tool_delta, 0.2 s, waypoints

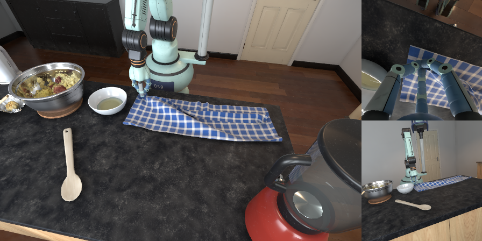R -167 535 693, 0 100 -1, 93 0 -38, 0, tips 0 -6 147, 7 1 145, -8 5 147. Camera 570, 2 72 69, 100 -3 0

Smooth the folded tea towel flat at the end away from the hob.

R509497507500501496532t500526482i470487476m532481473
